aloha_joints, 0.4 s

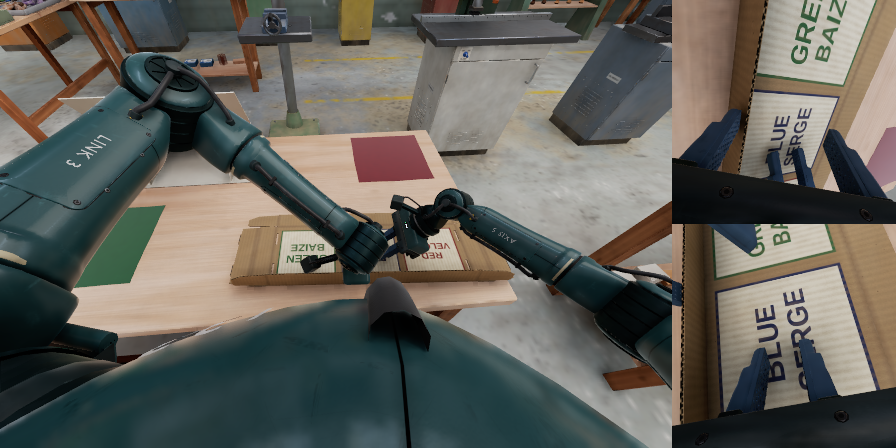R joints 49 28 -70 77 -88 62 -69, 458 -34 18, -13 62 -78, 98 21 1, 30. L joints 91 9 -124 112 53 -73 38, 396 31 65, 45 9 -89, 87 18 46, 81. Torso joints 480. Base. Head 10 52. Camera 99 13 561, 61 11 -79, 17 -98 0
[1.593, 0.151, -2.167, 1.951, 0.920, -1.279, 0.667, 0.74, 0.857, 0.493, -1.216, 1.347, -1.531, 1.089, -1.204, 0.27, 0.480, 0.000, 0.000, 0.000, 0.175, 0.907]

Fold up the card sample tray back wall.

[1.576, 0.160, -2.183, 1.884, 0.899, -1.242, 0.629, 0.73, 0.843, 0.475, -1.232, 1.313, -1.549, 1.077, -1.216, 0.27, 0.478, 0.000, 0.000, 0.000, 0.173, 0.907]
